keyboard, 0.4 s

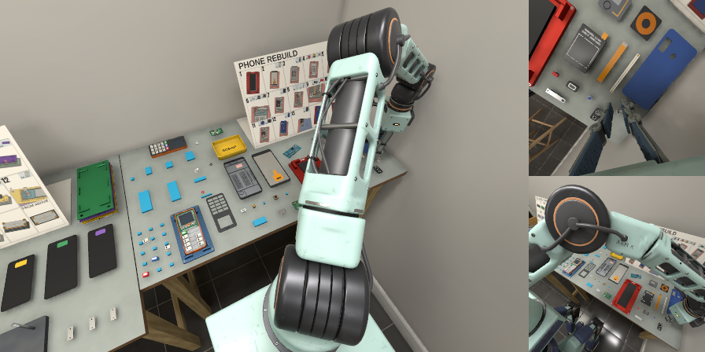R 388 613 599, 0 100 0, 22 0 98, 20. Base. Camera 660, 0 78 62, 100 0 0

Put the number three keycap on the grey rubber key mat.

> d9 f6 s1 e4
